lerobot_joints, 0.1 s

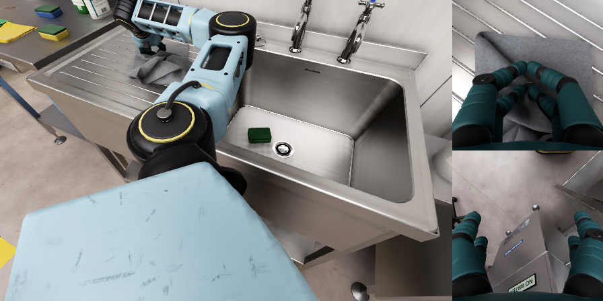R joints 144 54 -126 110 -59 91 136, 418 -242 1033, 0 0 -100, 0 100 0, 112, tips 19 -66 131, 19 66 131, -19 66 131, -19 -66 131. L joints 92 48 89 84 126 68 -150, 85 848 937, 16 65 -74, 98 -19 5, 0, tips 19 6 132, 19 -8 132, -19 -9 132, -19 9 133. Torso joints 609. Camera 77 71 1300, 20 56 -80, 94 -34 0
{"right_j1.pos": 144.4, "right_j2.pos": 54.0, "right_j3.pos": -125.9, "right_j4.pos": 109.6, "right_j5.pos": -59.0, "right_j6.pos": 91.2, "right_j7.pos": 136.0, "right_grip.pos": 100, "right_thumb_x.pos": 18.6, "right_thumb_y.pos": -65.9, "right_thumb_z.pos": 131.1, "right_index_x.pos": 18.6, "right_index_y.pos": 65.8, "right_index_z.pos": 131.2, "right_middle_x.pos": -18.6, "right_middle_y.pos": 65.8, "right_middle_z.pos": 131.2, "right_ring_x.pos": -18.6, "right_ring_y.pos": -65.7, "right_ring_z.pos": 131.2, "left_j1.pos": 91.5, "left_j2.pos": 48.3, "left_j3.pos": 89.4, "left_j4.pos": 84.2, "left_j5.pos": 126.4, "left_j6.pos": 67.8, "left_j7.pos": -149.9, "left_grip.pos": 0, "left_thumb_x.pos": 18.7, "left_thumb_y.pos": 5.6, "left_thumb_z.pos": 131.9, "left_index_x.pos": 18.6, "left_index_y.pos": -7.7, "left_index_z.pos": 131.9, "left_middle_x.pos": -18.6, "left_middle_y.pos": -8.6, "left_middle_z.pos": 132.5, "left_ring_x.pos": -18.6, "left_ring_y.pos": 8.8, "left_ring_z.pos": 132.6, "t1.pos": 608.8}

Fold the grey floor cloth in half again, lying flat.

{"right_j1.pos": 144.4, "right_j2.pos": 54.0, "right_j3.pos": -125.9, "right_j4.pos": 109.6, "right_j5.pos": -59.0, "right_j6.pos": 91.2, "right_j7.pos": 136.0, "right_grip.pos": 100, "right_thumb_x.pos": 18.6, "right_thumb_y.pos": -65.8, "right_thumb_z.pos": 131.2, "right_index_x.pos": 18.6, "right_index_y.pos": 65.7, "right_index_z.pos": 131.2, "right_middle_x.pos": -18.6, "right_middle_y.pos": 65.7, "right_middle_z.pos": 131.2, "right_ring_x.pos": -18.6, "right_ring_y.pos": -65.7, "right_ring_z.pos": 131.2, "left_j1.pos": 91.7, "left_j2.pos": 48.2, "left_j3.pos": 88.8, "left_j4.pos": 84.1, "left_j5.pos": 126.3, "left_j6.pos": 68.2, "left_j7.pos": -149.6, "left_grip.pos": 0, "left_thumb_x.pos": 18.7, "left_thumb_y.pos": 0.6, "left_thumb_z.pos": 131.5, "left_index_x.pos": 18.6, "left_index_y.pos": -1.9, "left_index_z.pos": 131.5, "left_middle_x.pos": -18.6, "left_middle_y.pos": -1.9, "left_middle_z.pos": 131.4, "left_ring_x.pos": -18.6, "left_ring_y.pos": 2.1, "left_ring_z.pos": 131.5, "t1.pos": 608.8}
